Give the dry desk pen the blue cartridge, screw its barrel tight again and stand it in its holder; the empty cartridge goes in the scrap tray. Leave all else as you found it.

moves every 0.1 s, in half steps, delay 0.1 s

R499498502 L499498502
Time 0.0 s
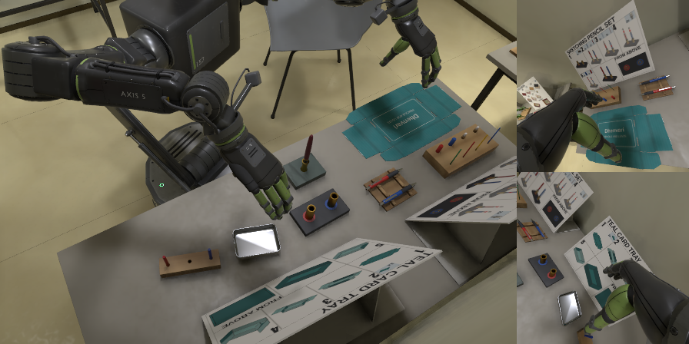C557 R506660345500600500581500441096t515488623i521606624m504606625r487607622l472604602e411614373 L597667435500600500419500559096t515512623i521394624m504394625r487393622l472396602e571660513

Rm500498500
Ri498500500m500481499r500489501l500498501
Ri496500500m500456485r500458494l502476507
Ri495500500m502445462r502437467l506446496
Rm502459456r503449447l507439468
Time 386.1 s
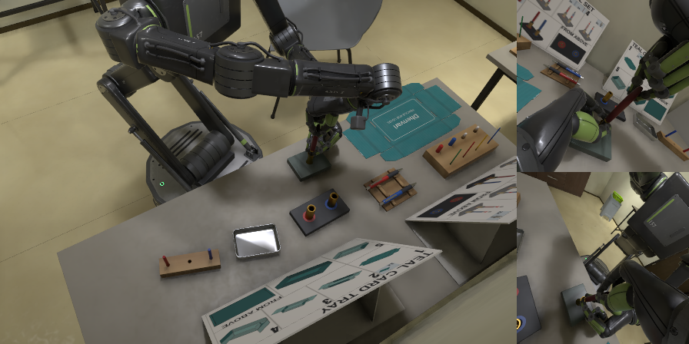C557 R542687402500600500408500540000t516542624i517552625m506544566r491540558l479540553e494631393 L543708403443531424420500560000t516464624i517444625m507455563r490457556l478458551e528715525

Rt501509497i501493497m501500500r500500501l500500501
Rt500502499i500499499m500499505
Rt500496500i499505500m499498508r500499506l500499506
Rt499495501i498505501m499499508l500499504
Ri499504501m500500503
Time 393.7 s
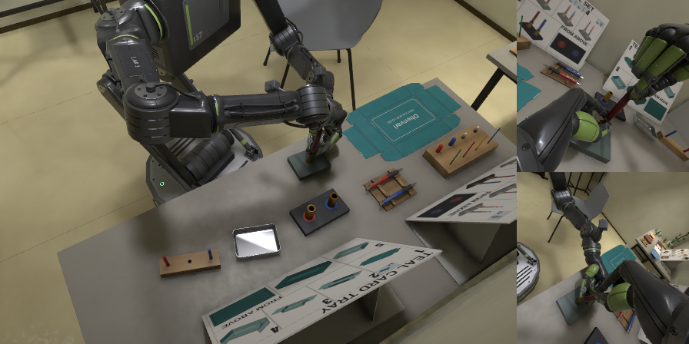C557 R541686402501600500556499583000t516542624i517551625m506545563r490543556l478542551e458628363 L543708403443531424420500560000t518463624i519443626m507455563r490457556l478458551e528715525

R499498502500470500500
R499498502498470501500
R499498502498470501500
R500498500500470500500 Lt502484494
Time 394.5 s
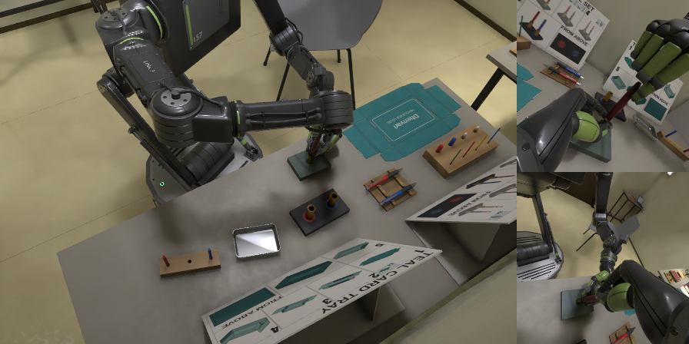C557 R541686402500600501513499599000t516542624i517551625m506545563r490543556l478542551e468634367 L543708403443531424420500560000t519463624i520444626m507455563r490457556l478458551e528715525

R499498502498470501500
R498498501500512500500
hold
hold
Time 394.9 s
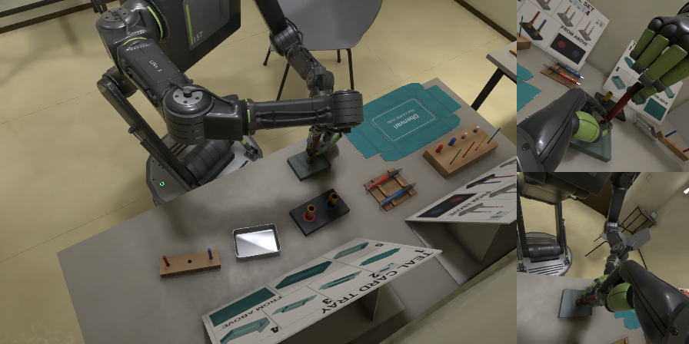C557 R541686402500600501502499600000t516542624i517551625m506545563r490543556l478542551e471635368 L543708403443531424420500560000t519463624i520444625m507455563r490457556l478458551e528715525

hold
hold
Rt501510497i502490496 Li500513494
Rt500504499i500496498m500499504r500499504l500500502 Li500510496
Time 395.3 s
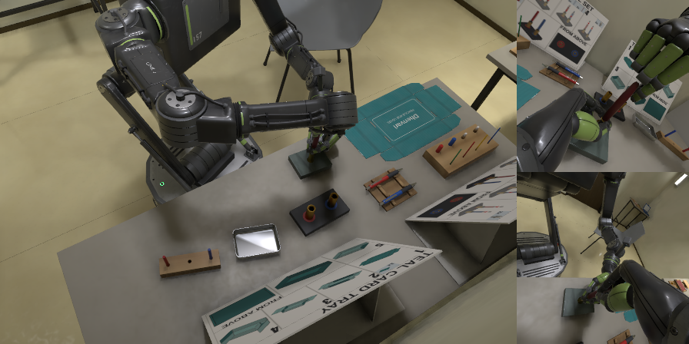C557 R541686402501600501506499600000t515542624i517551625m506545563r490543556l478542551e470635368 L542708403443531424420500560000t519460623i520452622m507455563r490457556l478458551e528715525

Rt500497500i499503500m500500506r500498508l501497505
Rt500495500i499506500m500498508r500499506l501498508 Lt498490496
Rm500500504 Lt498489495i499512494
Rm500500502r500500502l500500503
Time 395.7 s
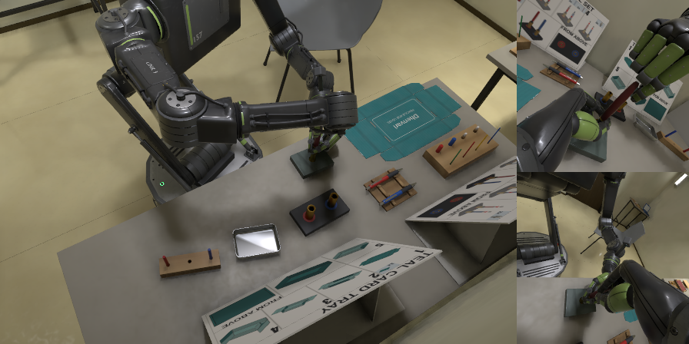C557 R541686402501600501506499600000t515540624i516554625m506544569r490541562l479539556e470635368 L543708403443531424420500560000t518457622i520451623m507455563r490457556l478458551e528715525

Rm500500502r500500502l500500501
Rm500499503r500500502
Rm500500502r500500502
Rm500500502
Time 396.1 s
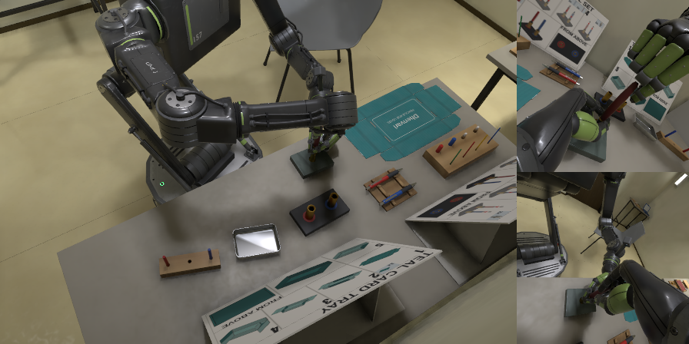C557 R541686402501600501506499600000t515537624i516557625m506543573r490541565l479539559e470635368 L543708403443531424420500560000t516457622i520452623m507455563r490457556l478458551e528715525

Rr500499501
hold
hold
Lt501489496
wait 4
R499498504
hold
R501498502
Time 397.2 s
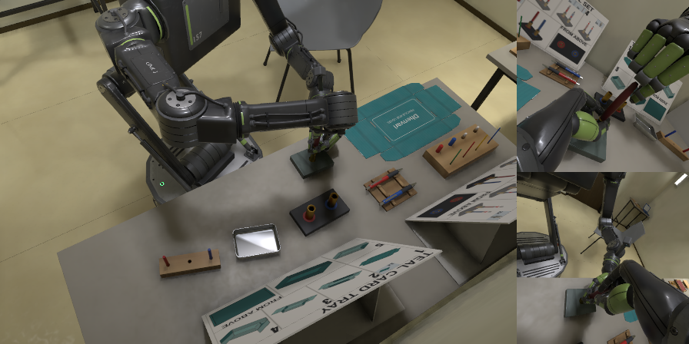C557 R541686402501600501506499600000t515537624i516557625m506544575r490540566l479539559e470635368 L543708403443531424420500560000t516457622i520452623m507455563r490457556l478458551e528715525

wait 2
R499498502500502500500
R499498502500516500500
R500498500500532500500
R500496500500540500500
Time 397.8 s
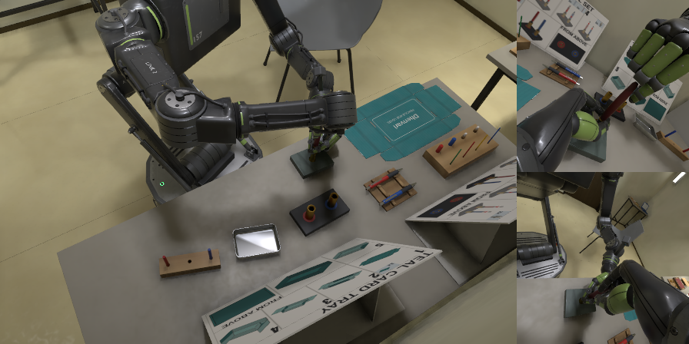C557 R541686402501600501511499599000t515537624i516557625m506544575r490540566l479539559e469635367 L543708403443531424420500560000t516457622i520452623m507455563r490457556l478458551e528715525

R500498500500542500500
R500498500500542500500
R500498500500540500500i500500501
R500496500499540498500
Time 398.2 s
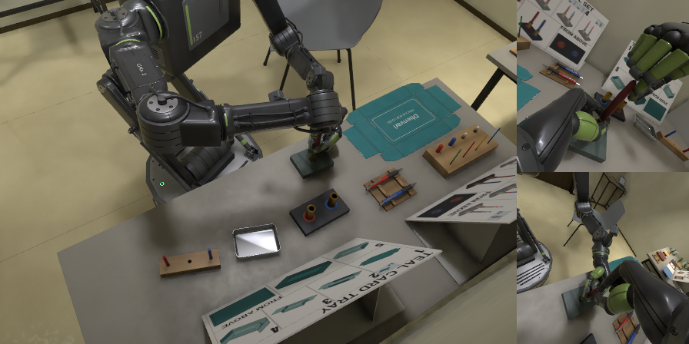C557 R541686402500600501541499591000t515537624i516557625m506544575r490540566l479539559e461634363 L543708403443531424420500560000t516457622i520451623m507455563r490457556l478458551e528715525

R500498500499540498500
R501498502500538500500i499501500
R501498504500526500500i499501500
hold
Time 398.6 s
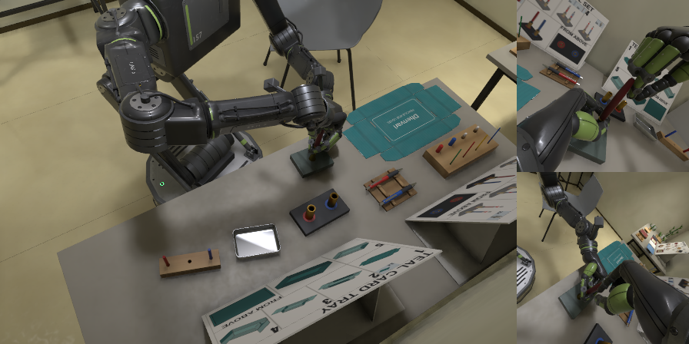C557 R541686401501600500567499575000t515537624i516556626m506544575r490540566l479539559e456631361 L543708403443531424420500560000t516457622i520451623m507455563r490457556l478458551e528715525

R501498502
hold
hold
R501498504i500502500
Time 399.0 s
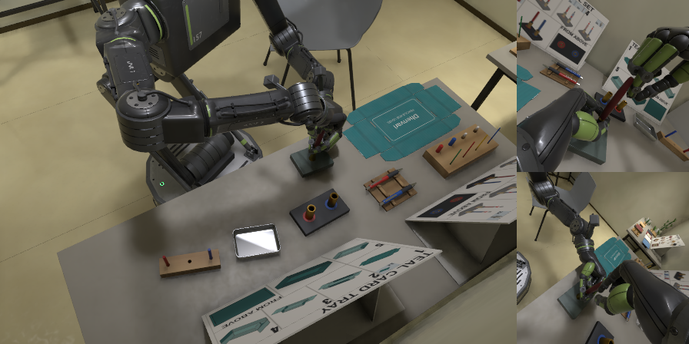C557 R542686401501600500570499572000t515537624i516556626m506544575r490540566l479539559e455630361 L543708403443531424420500560000t516457622i520451623m507455563r490457556l478458551e528715525

hold
R501498502i499503500
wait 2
Rt500503501i500497501
hold
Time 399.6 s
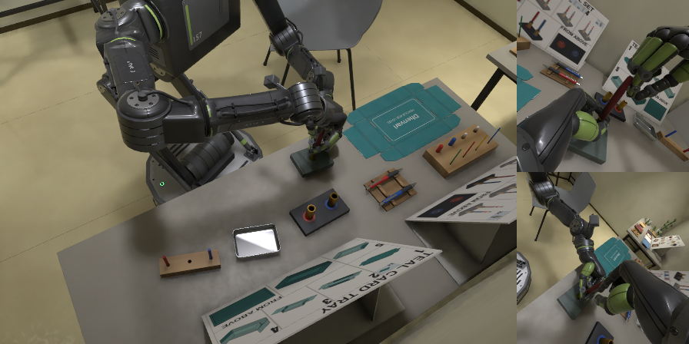C557 R542686401501600500570499572000t515537624i516557625m506544575r490540566l479539559e455630361 L543708403443531424420500560000t515457622i520451623m507455563r490457556l478458551e528715525

Rt500504500i501494500
hold
Rt500507497i501491497m500500498r500500499l500500499
Rt501512496i502487495m500500497r500500497l500500497
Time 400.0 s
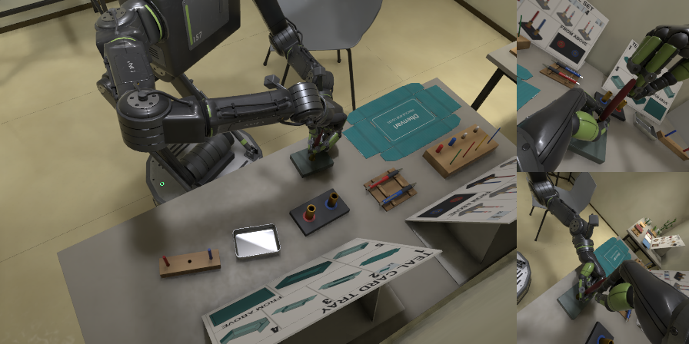C557 R542686401501600500570499572000t515540625i516553626m506544575r490540566l479539559e455630361 L543708403443531424420500560000t515457622i520452623m507455563r490457556l478458551e528715525

Rt501514495i503486494m500500497l501500497
Rm500500497r500500497
Ri502487495m500500497r500500497l501501498
Rm500500497l500501498
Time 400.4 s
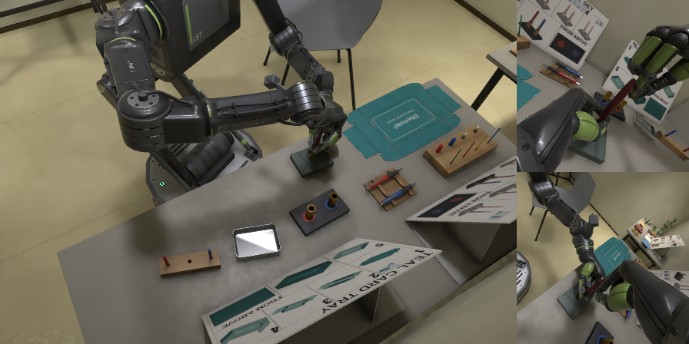C557 R542686401501600500570499572000t515542624i519551625m507544571r490540563l479539556e455630361 L543708403443531424420500560000t515457622i520452623m507455563r490457556l478458551e528715525

Rm500500497r500500497l500500498
Rm500500497r500501497l500500498
Rm500500497l500501498
Rm500500497r500501497l500501498
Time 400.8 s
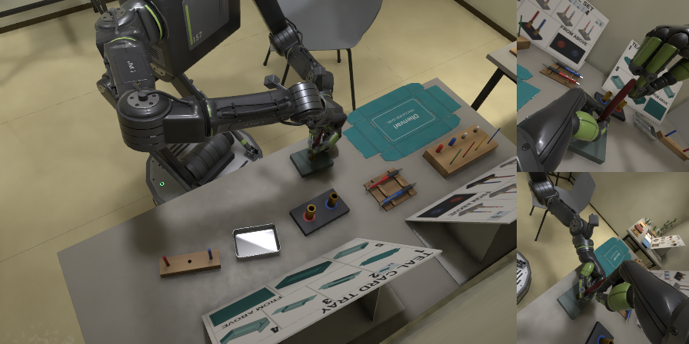C557 R542686401501600500570499572000t515542624i517551626m507544567r490540560l479540554e455630361 L543708403443531424420500560000t515457622i520452623m507455563r490457556l478458551e528715525

Rm500500497l500501498
Rm500501498r500501498
Rm500501498l500501499
Rm500501499r500501499
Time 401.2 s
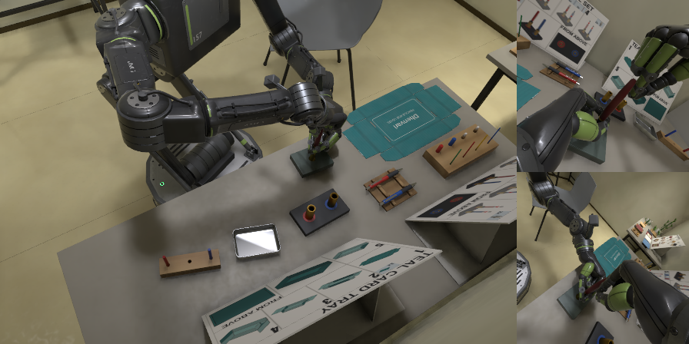C557 R542686401501600500570499572000t515542624i517551626m507545563r490542556l478542551e455630361 L543708403443531424420500560000t515457622i520452623m507455563r490457556l478458551e528715525

Rr500502499
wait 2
R498488501
R498480501500502500500t501512496
R498474499500512500500i501488495
R497472497500524500500t501511496
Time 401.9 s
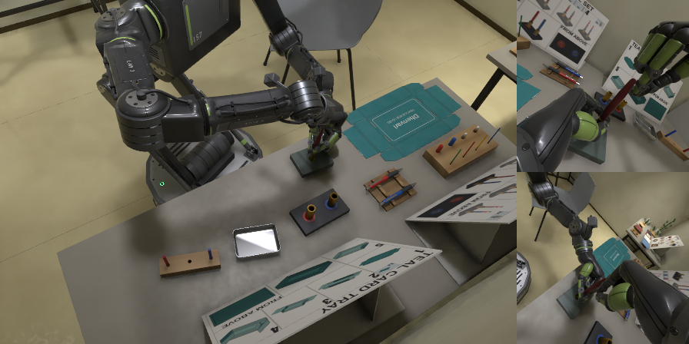C557 R542684401501600500570499571000t515542624i517551626m507545563r490543556l478542551e455629361 L543708403443531424420500560000t515457622i520452623m507455563r490457556l478458551e528715525

R495468495500530500500
R490466492501532502500i502488496
R485470490501532502500e472460503
R482474488498530501500
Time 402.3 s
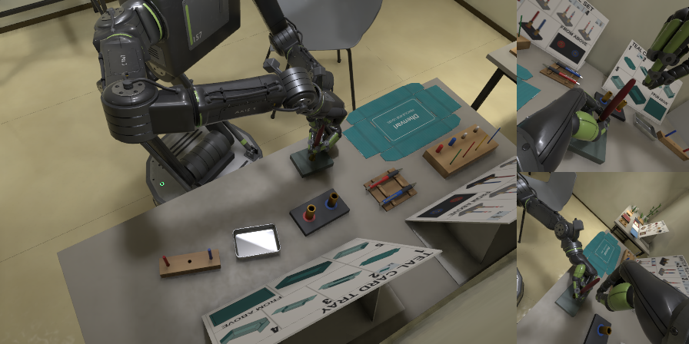C557 R540678399501600501584499555000t515542624i517552626m507545563r490543556l478542551e450623361 L543708403443531424420500560000t515457622i520452623m507455563r490457556l478458551e528715525

R485478490498524501500
R490484492500524500500t502511496i502489496
R495492497500540500500e490452515
R498496501500560500500t502510497i502491497r499500501
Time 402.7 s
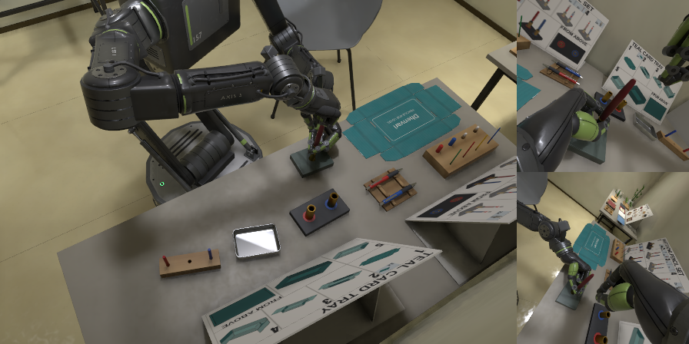C557 R537674397501600500593499536000t514541624i517551625m507545563r490543556l478542551e445616362 L543708403443531424420500560000t515457622i520452623m507455563r490457556l478458551e528715525

R499496504500570500500t501507499i501496499m500499503r500499503l501499502
R499498502501572502500m500499505r500498504l501498504e519462526
R501498502501574502500t501509498i500494498m500499505r500498504e530482521
R501500502500580500500t501510497i501491497r500499502
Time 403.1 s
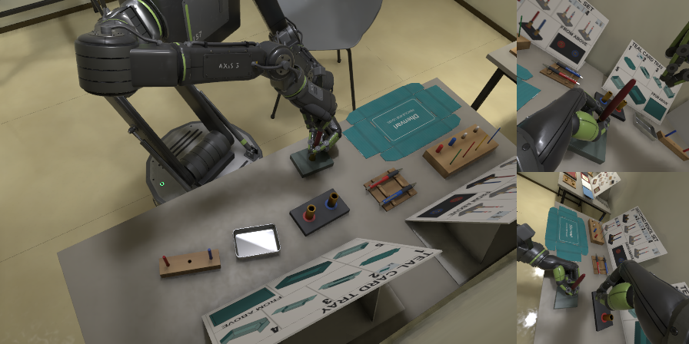C557 R537673397500600500599500488000t515541625i517551626m507544565r490542558l479541553e446604368 L543708403443531424420500560000t515457622i520452623m507455563r490457556l478458551e528714525

R501498504498588501500i501491497m500501500r499500500
R501496504498590501500m500500499r500500499l500500499e565464555 Lt501494498i498506498
R501496504500590500500t501509497i501492497m500500499 Lt501499500i498501500
R499498502500590500500e568480560 Lt501497499i499504499
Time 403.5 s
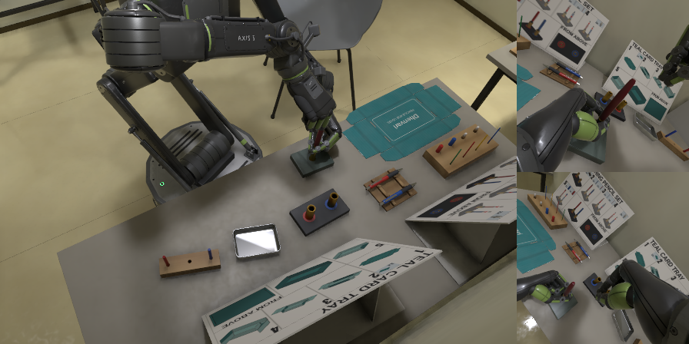C557 R537673396500600500572500431000t515541625i517551626m507544567r490541560l479540554e457598377 L543708403443531424420500560000t515457622i519451623m507455563r490457556l478458551e528715525

R499498502500592500500t501506498i501495498m500500501r500500501l500500501 Lt502494498i501506497
R499496502500592500500t501503499i500501500m500500503r500500503l500500503e569526531 Lt502492497i501508496
R497498503501584502500i500501500m500500505r500499504l500499504e561548510 Lt502490496i501509496
R496502501501552502500m500500505r500499504 Lt502488495i501510495
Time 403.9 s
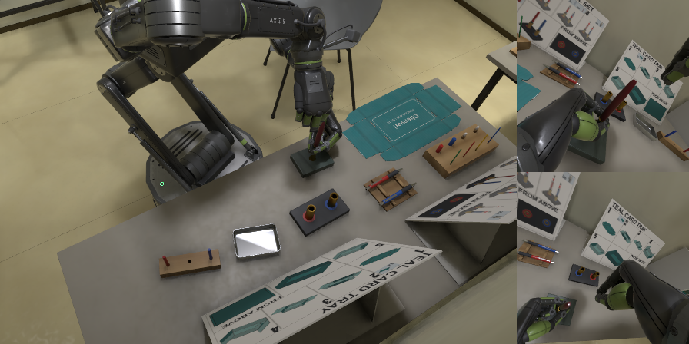C557 R538673396501600500512499401000t514539625i517550625m507544568r490541561l478540555e471598387 L543708403443531424420500560000t514458623i517451623m507455563r490457556l478458551e528715525

R499500502l501500502 Li502511495
Rm500500502r500500502l501500502 Lt502488495
hold
Rr500500501l500500501 Lt502491497i501508497
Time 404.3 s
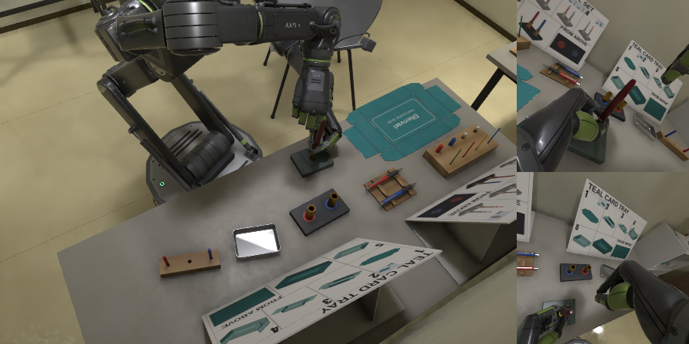C557 R537673397500600500489500401000t515539625i517550625m507544573r490540565l479539558e476602388 L543708403443531424420500560000t514457622i517451623m507455563r490457556l478458551e528715525

L500498500t501497499i501503499
L498498501t500501500i500499500
L498498501t500503500i500497500
Rm500500501 Lt500505500i499495500
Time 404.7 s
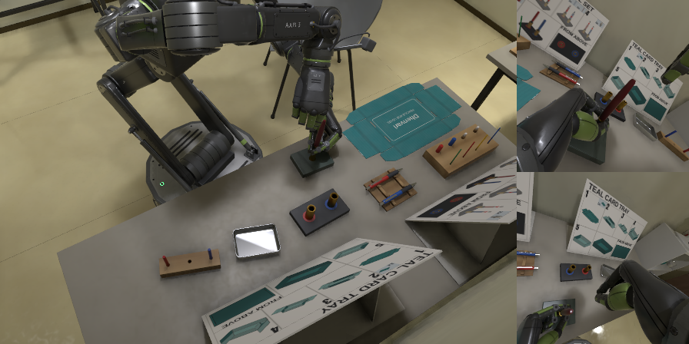C557 R537673397500600500489500401000t515539625i517550625m507544574r490540566l479539559e476602388 L543708403443531424420500560000t514458623i517450624m507455563r490457556l478458551e528715525

R498498501500502500500 Lt501512501i498485501m500502503r500502504l500501502
Lt501513501i498486501m500502505r500501504l501502505
R498498501500500500500 Lt501510501i499489501m500501507r500502507l500501504
Li499495501
